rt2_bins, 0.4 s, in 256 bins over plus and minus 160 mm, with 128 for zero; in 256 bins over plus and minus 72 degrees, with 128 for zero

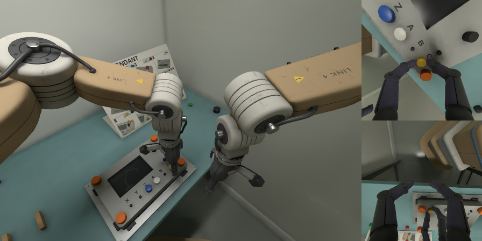R 297 -90 107, 0 0 -100, -77 64 0, 34, tips 0 -26 146, 0 25 147. L 363 53 62, 0 0 -100, 94 33 0, 19, tips 0 17 147, 0 -18 147. Base. Camera 101 5 564, 69 5 -72, 7 -100 0

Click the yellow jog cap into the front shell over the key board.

0 128 128 128 128 128 128 186 128 128 128 128 128 128 128 128 130 128 128 128 252 128 120 124 128 139 123 128 128 128
